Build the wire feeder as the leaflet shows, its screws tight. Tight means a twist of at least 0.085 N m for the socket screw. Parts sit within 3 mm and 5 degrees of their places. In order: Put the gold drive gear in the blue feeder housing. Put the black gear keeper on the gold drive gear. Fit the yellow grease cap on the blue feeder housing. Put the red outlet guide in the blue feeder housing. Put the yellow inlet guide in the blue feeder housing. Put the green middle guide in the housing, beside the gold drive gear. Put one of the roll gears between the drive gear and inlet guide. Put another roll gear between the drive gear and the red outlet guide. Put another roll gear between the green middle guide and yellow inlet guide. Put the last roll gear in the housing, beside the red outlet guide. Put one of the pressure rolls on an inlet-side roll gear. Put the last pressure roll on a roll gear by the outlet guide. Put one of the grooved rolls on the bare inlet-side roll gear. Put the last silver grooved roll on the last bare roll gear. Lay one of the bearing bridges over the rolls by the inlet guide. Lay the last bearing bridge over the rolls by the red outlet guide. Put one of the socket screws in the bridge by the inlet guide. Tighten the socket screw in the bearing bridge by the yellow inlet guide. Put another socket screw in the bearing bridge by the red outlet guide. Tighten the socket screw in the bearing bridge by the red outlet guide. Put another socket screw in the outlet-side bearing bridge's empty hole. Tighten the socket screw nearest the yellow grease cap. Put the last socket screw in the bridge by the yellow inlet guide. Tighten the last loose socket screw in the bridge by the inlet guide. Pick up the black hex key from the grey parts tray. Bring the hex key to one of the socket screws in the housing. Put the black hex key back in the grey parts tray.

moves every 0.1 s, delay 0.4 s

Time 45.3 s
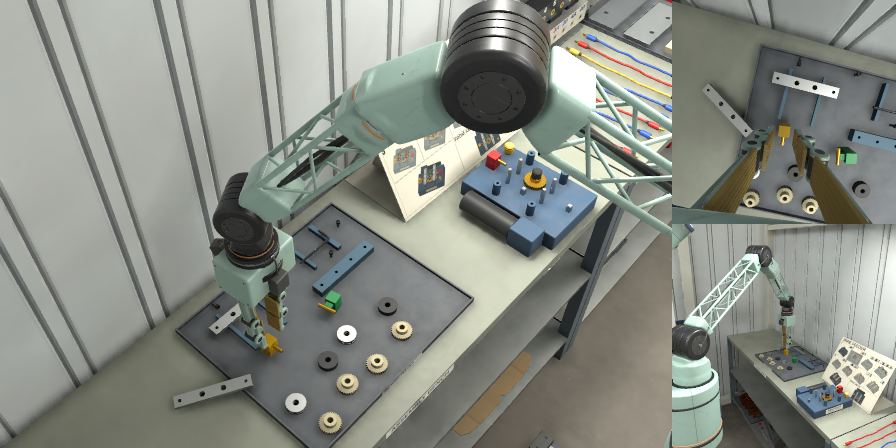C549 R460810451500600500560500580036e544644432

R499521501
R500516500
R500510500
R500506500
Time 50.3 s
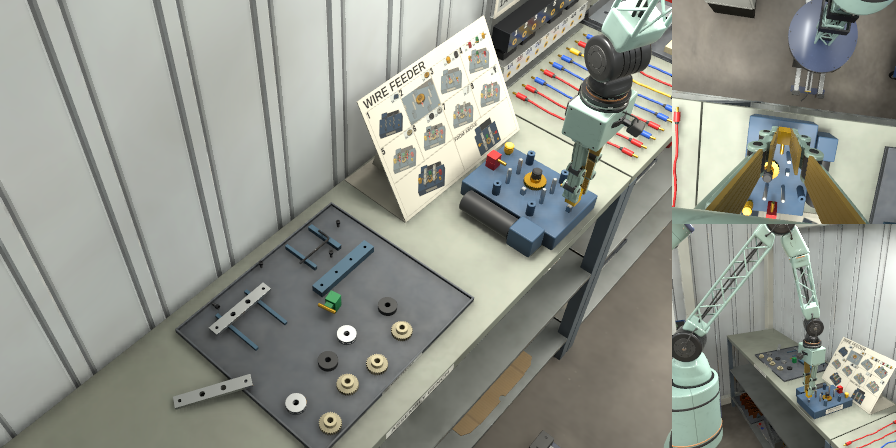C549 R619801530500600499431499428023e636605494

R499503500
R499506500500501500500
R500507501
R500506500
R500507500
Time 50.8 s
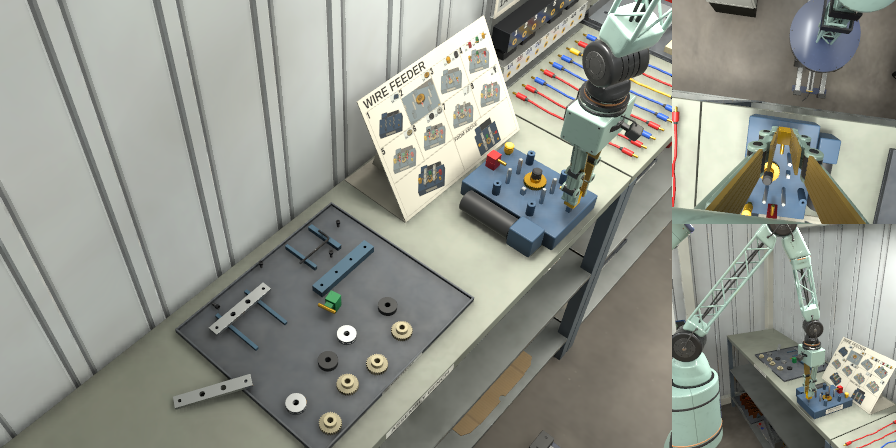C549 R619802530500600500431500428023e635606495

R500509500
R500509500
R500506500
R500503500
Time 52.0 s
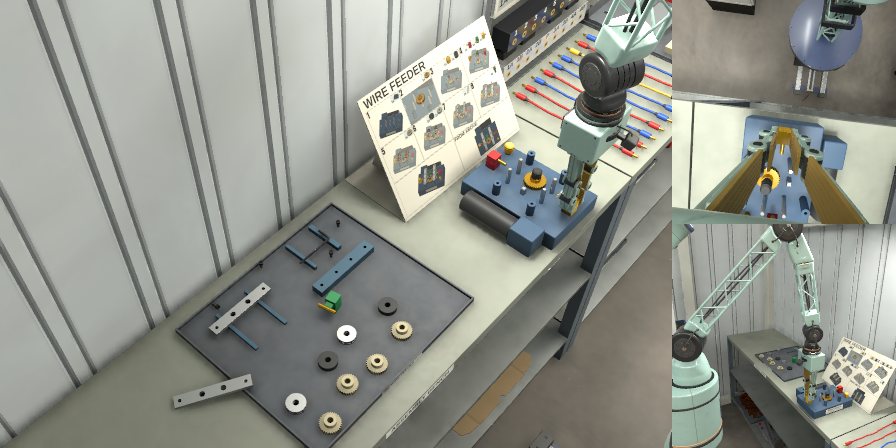C549 R619809530500600500430500428024e633611500

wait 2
R500489500
R498478499500499500507
R485475493500493500500
R469480488500487500500
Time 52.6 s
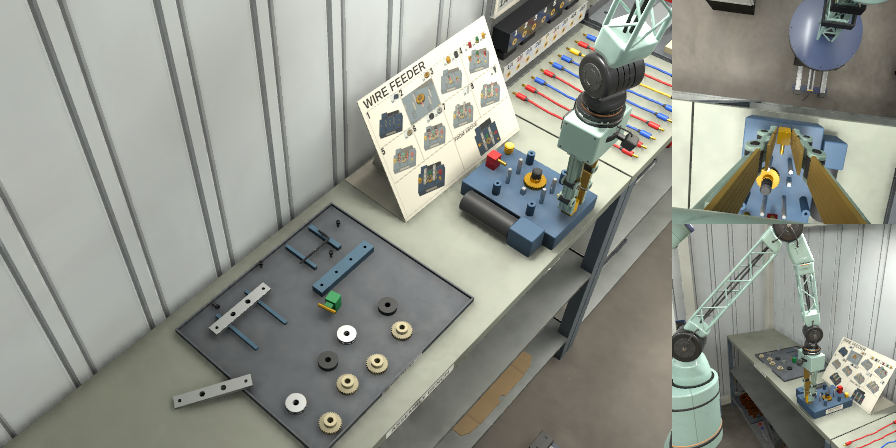C549 R619809530500600500430500428029e632611500

R455489482500483499500
R448498479499480500500
R444504478499478501500
R444503478499477501500
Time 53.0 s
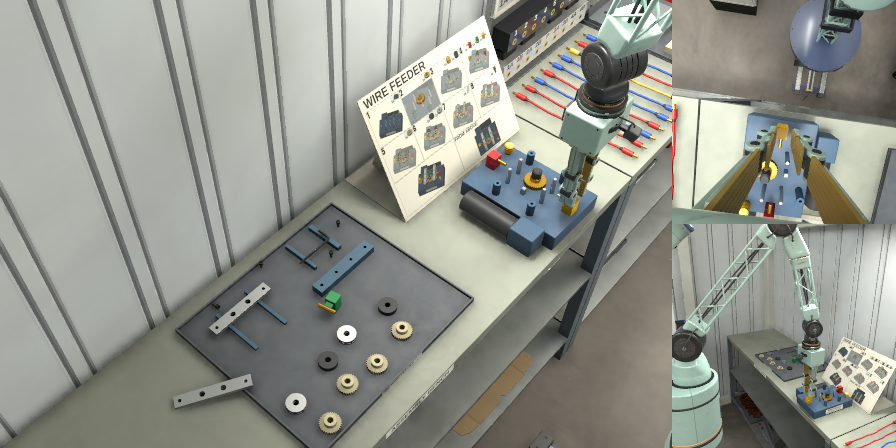C549 R617801529500600500433500425030e633605493

R444502477499477501500
R443503478499478502500
R444504478499478502500
R444504477499478502500
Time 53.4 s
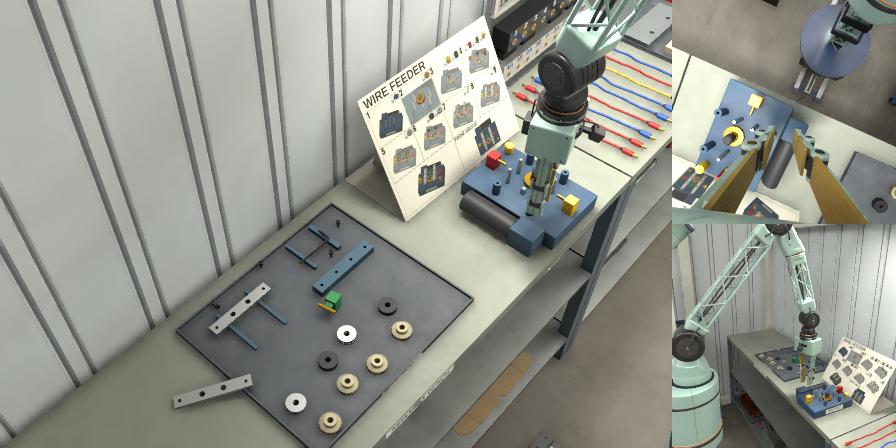C549 R598799521501600501454501411036e619605484

R444504477498478502500
R444503478498478502500
R444503478499478503500
R444503477499477503500
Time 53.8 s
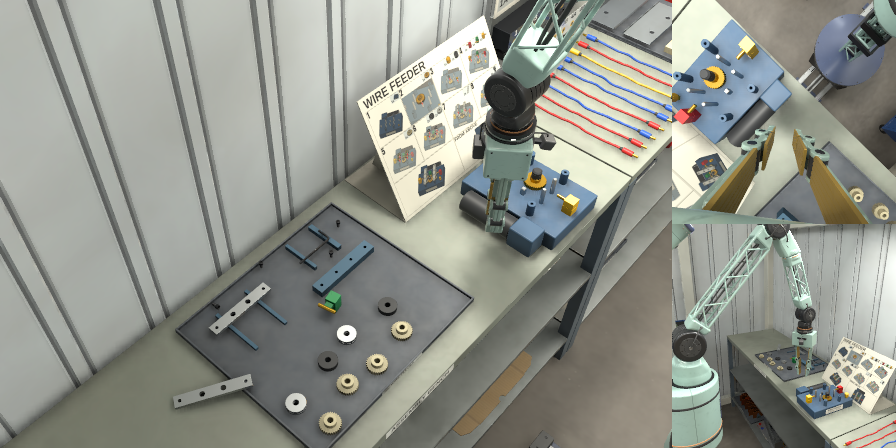C549 R571800510502600501491501400036e603607475

R444503478499477502500
R444504478499478502500
R444504477499478502500
R444503478499478502500
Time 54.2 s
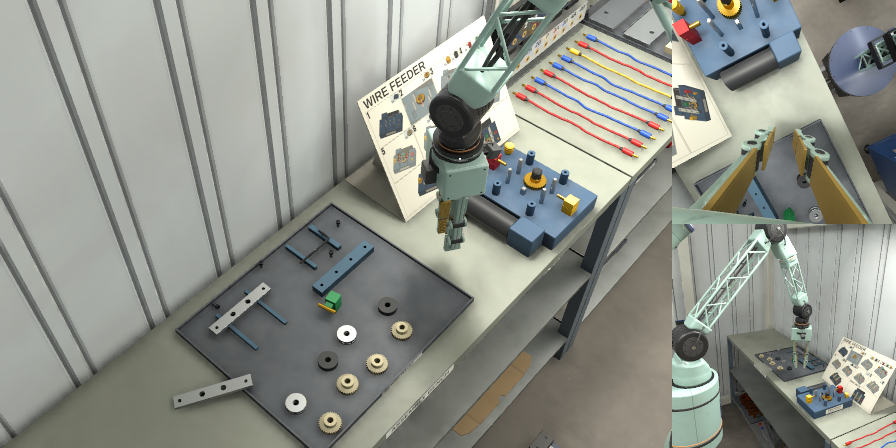C549 R547801499502600501525500403036e589612466

R443504478499478502500
R445503478499478502500
R449504480499480503500
R457505483499483503500
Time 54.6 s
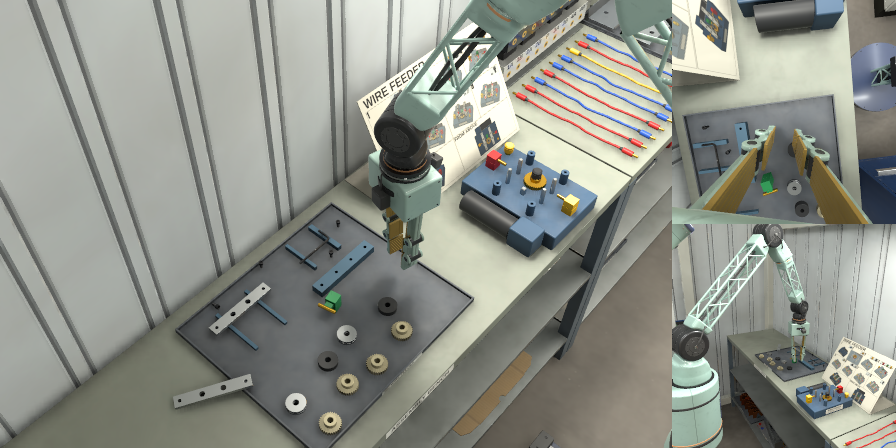C549 R523802489502600501556500417036e576618458

R471511489499489503500
R485516494499494502500
R494514499
R499508500
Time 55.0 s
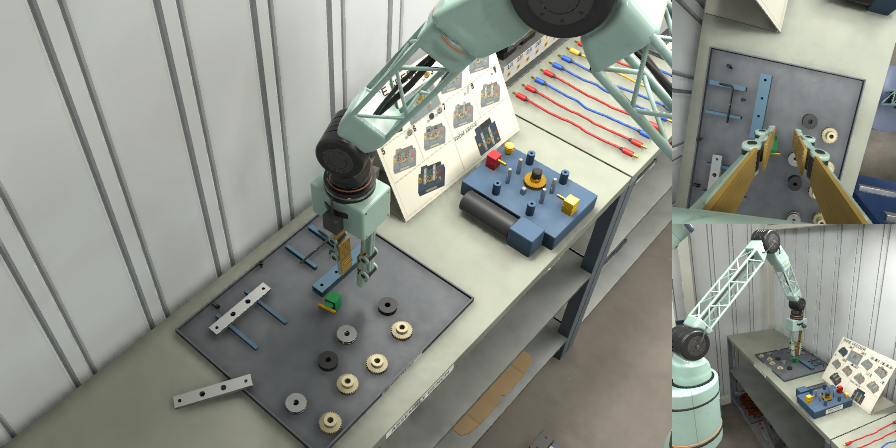C549 R499804479502600501580499440036e564626450

R501503500
hold
hold
hold
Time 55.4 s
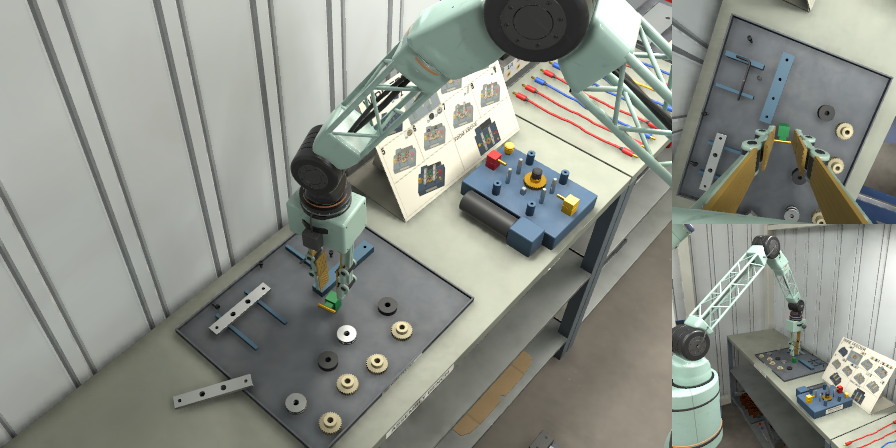C549 R491809476502600500586499449036e558632449

R500509500
R500518500
R500521500
R500516500
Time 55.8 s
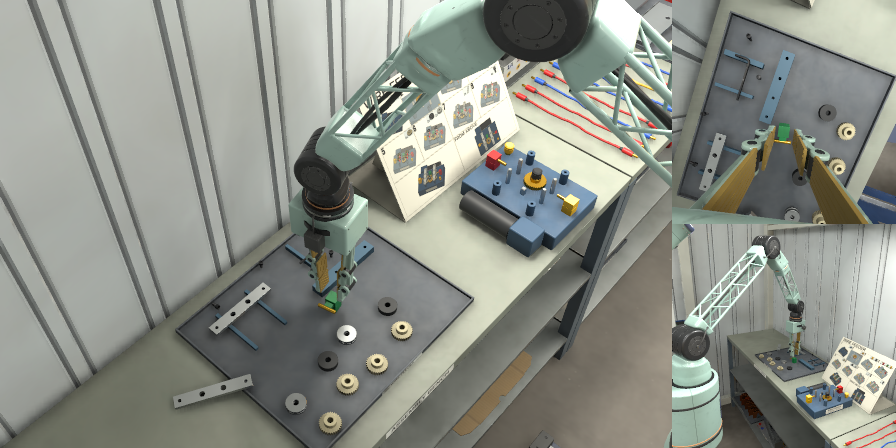C549 R491809476500600500586500449036e558632449

R500510500
R500505500
hold
R500500500
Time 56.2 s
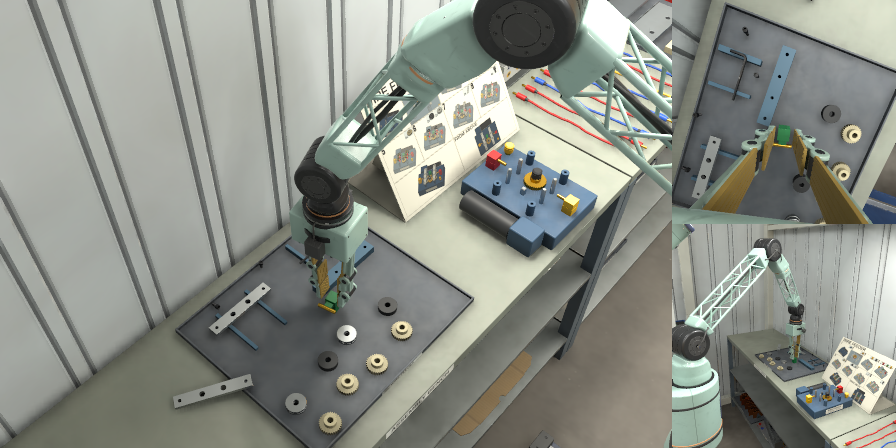C549 R491815476501600500586499449036e555636450

hold
R500500500500500500464
hold
hold
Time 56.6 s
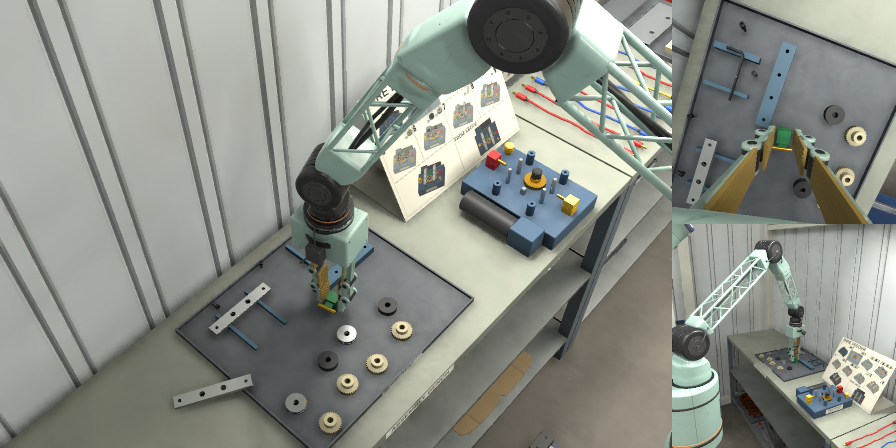C549 R491818476500600500586500449036e554637451

hold
hold
hold
hold
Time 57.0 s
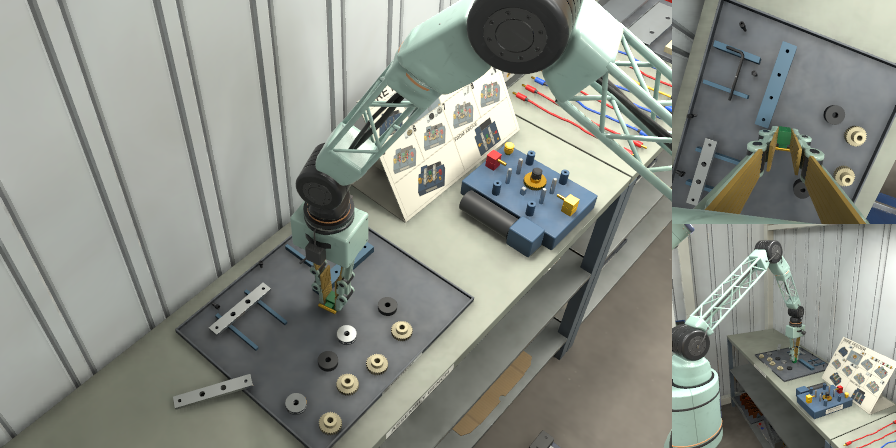C549 R491819476500600500586500449023e554638451

hold
R500490500
R503480502500498500500
R515475509500489500500
R527480517500479500500
R537485522499472500500
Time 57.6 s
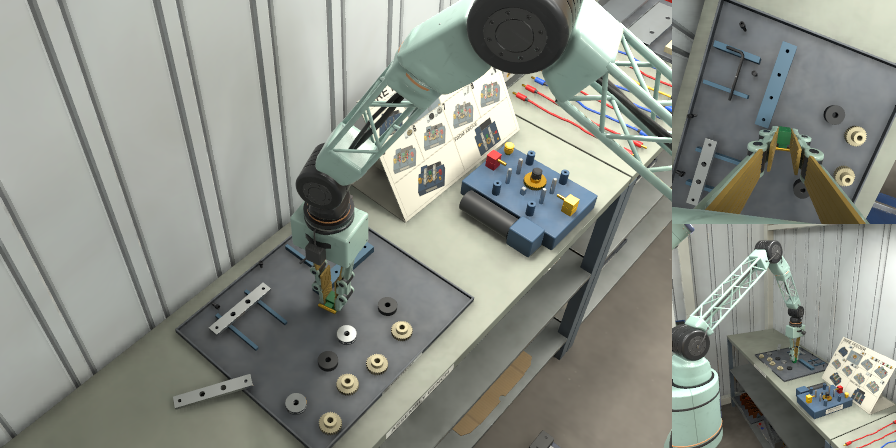C549 R491818476500600500586500449023e554638451

R541491525499469499500
R542494526500468498500
R541494526501467498500
R541493526501467498500
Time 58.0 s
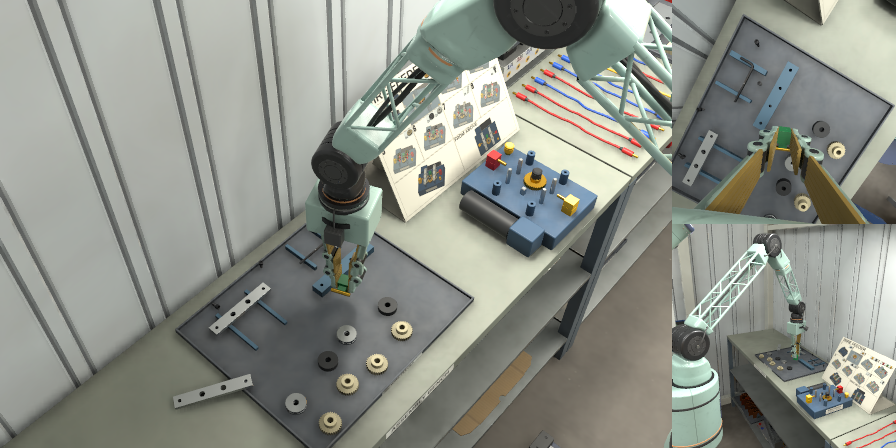C549 R499809481499600500595501470023e561629452

R542494526501468498500
R542494526500468498500
R542494526500468498500
R542494526501468498500
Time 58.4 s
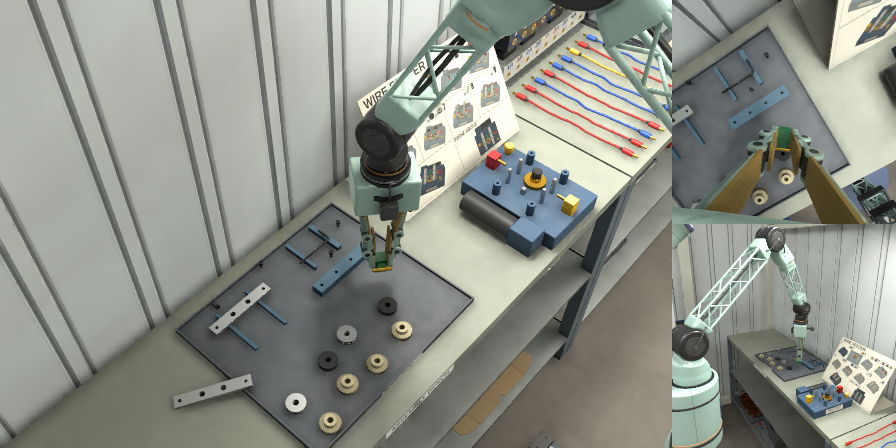C549 R517806492498600500598502520023e572622460

R542493526501467499500
R542494526501467499500
R541494526501468498500
R540494525501469498500
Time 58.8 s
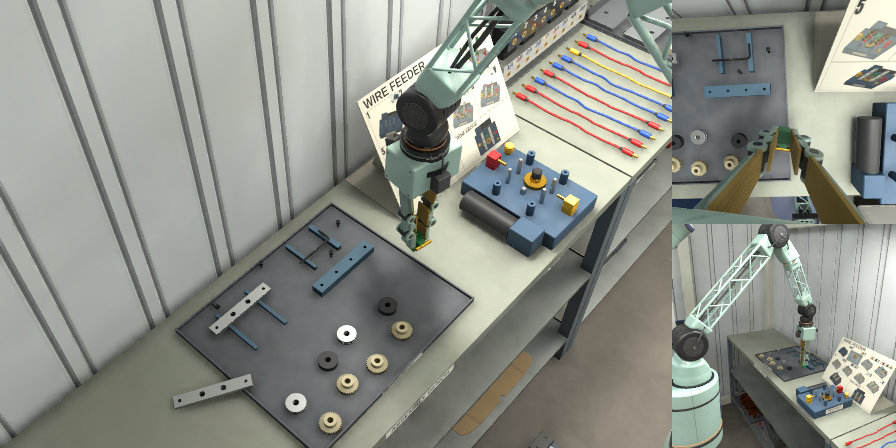C549 R536803504499600499577502564023e584617468

R540494525501469498500
R540494525501469498500
R540494525501469498500
R540494525501469498500
